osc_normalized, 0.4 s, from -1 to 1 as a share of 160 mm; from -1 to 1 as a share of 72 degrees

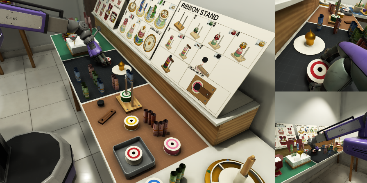R 636 86 20, 46 -2 -89, -4 -100 0, 50, tips 16 14 122, 24 79 123, 6 79 123, -8 30 71, -16 30 61. Base. Camera 444 -988 616, 27 74 -61, 94 -35 0

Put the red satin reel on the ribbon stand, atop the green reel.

[-0.004, 0.001, 0.245, -0.003, -0.006, -0.007, 0.20, -0.009, -0.119, 0.030, -0.001, 0.055, 0.005, 0.000, 0.049, 0.015, 0.001, -0.002, -0.027, -0.005, 0.007, -0.012, 0.000, 0.000, 0.000]
